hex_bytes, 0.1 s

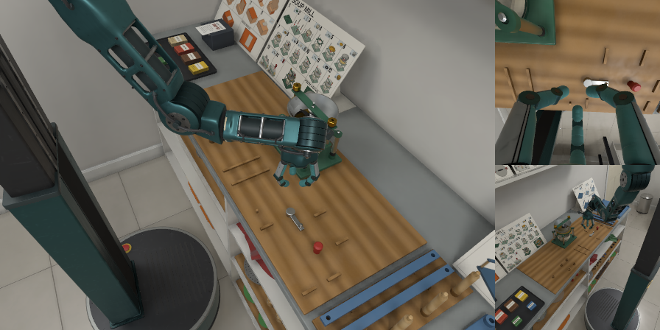R 127 733 587, 0 100 1, 2 1 -100, 32, tips 0 -24 152, 21 12 152, -21 12 152. Base. Camera 864, 0 76 65, 100 0 0

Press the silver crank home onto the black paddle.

7F086B84E7FF7FB799C8B800800800800800800800800800800800800
